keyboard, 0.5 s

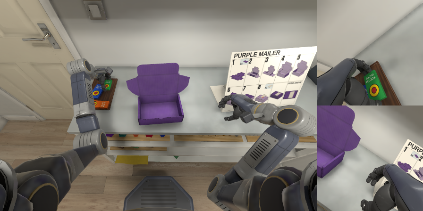R 281 481 302, -19 97 15, -11 -17 98, 42, tips 15 18 124, 24 75 126, 7 75 126, -10 41 66, -21 39 60. L -298 558 539, 0 100 0, 0 0 -100, 69, tips 15 -5 125, 23 -89 125, 6 -90 125, -10 -40 57, -22 -41 52. Base. Head 0 55. Camera 1415, 0 82 57, 100 0 0

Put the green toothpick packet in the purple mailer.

L> r15 x15 ring 0 -2 -1
